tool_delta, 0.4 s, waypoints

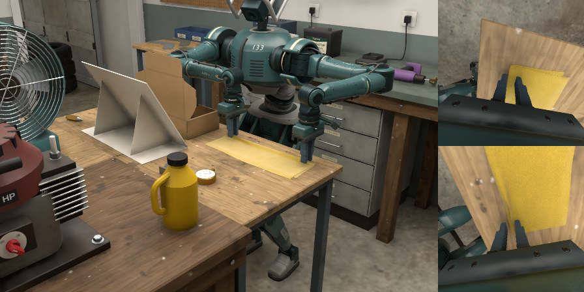R 44 616 1535, 0 100 0, -71 0 -70, 17. L 274 616 1312, 0 100 0, -71 0 -71, 17. Base. Camera 637, 0 40 92, 100 1 0

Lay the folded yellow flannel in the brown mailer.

R498496435500500499500 L486504465500500516531 B500500500
